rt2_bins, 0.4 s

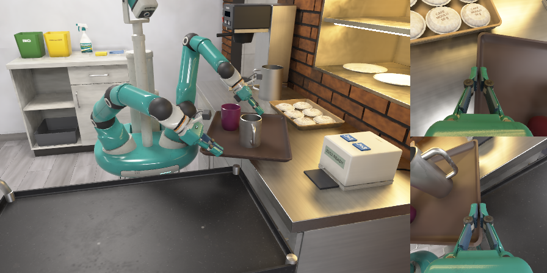R 607 220 58, 14 76 -64, 89 -38 -26, 3. L 290 495 57, 35 59 -72, 92 -37 14, 4. Camera 1465 -13 535, -88 20 -43, 22 98 0

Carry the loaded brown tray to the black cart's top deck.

0 152 68 135 128 128 99 255 186 102 135 127 128 100 254
